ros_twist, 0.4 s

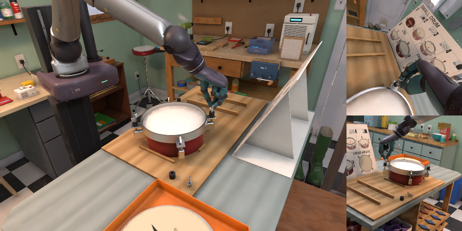R 643 216 132, 0 0 -100, 62 79 0, 0, tips 15 40 124, 24 53 125, 6 52 125, -10 43 55, -22 42 51. Base. Camera 1039 -318 469, -64 58 -50, 69 72 -5

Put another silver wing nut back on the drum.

twist: {linear: {x: -0.002, y: -0.001, z: -0.021}, angular: {x: 0.00, y: 0.00, z: 0.00}}
gripper: {position: 0.000}
thumb: {thumb_x: 0.000, thumb_y: 0.000, thumb_z: 0.000}
index: {index_x: 0.000, index_y: 0.000, index_z: 0.000}
middle: {middle_x: 0.000, middle_y: 0.000, middle_z: 0.000}
ring: {ring_x: 0.000, ring_y: 0.000, ring_z: 0.000}
little: {little_x: 0.000, little_y: 0.000, little_z: 0.000}
cmd_vel: {linear: {x: 0.000, y: 0.000}, angular: {z: 0.000}}
